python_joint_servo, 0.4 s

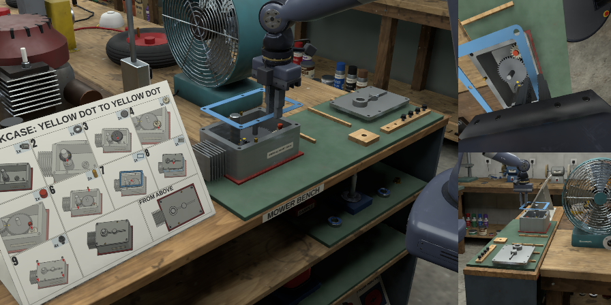R joints -10 33 81 0 66 114, 522 84 158, 1 0 -100, -97 23 -1, 15. Torso joints 528. Base. Camera -48 1046 653, 52 -71 -48, -81 -59 0
arm.servo_j([-0.180, 0.574, 1.415, -0.004, 1.146, 1.982])
arm.gripper.move(0.015)
torso.move(0.528)
base.move(0.000, 0.000, 0.000)

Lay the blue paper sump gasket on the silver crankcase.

arm.servo_j([-0.189, 0.604, 1.434, -0.003, 1.096, 1.989])
arm.gripper.move(0.000)
